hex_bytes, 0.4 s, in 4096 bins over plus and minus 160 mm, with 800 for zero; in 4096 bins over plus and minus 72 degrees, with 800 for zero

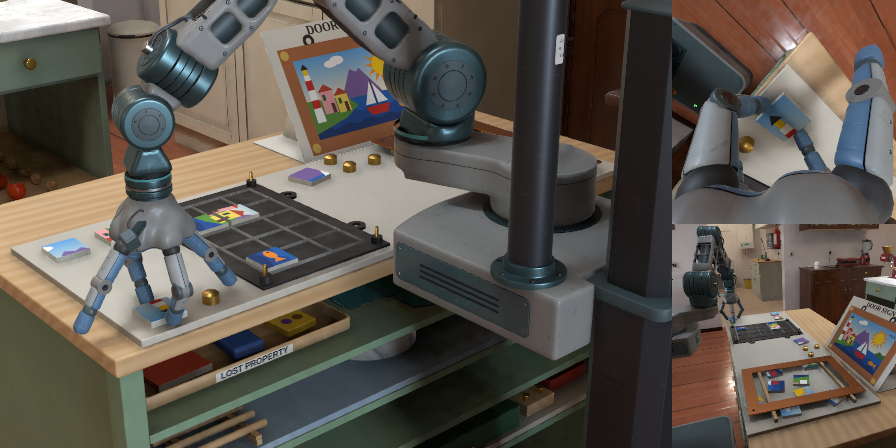R -249 665 1331, 0 100 0, -62 0 79, 51, tips 0 -36 157, 112 0 148, 0 34 156, -111 0 148. Base. Camera 1493, -1 38 92, 100 2 0

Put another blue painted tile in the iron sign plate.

7E98077438037FF7F9C6B8008008007EC80080A80080D80081F800810800800800
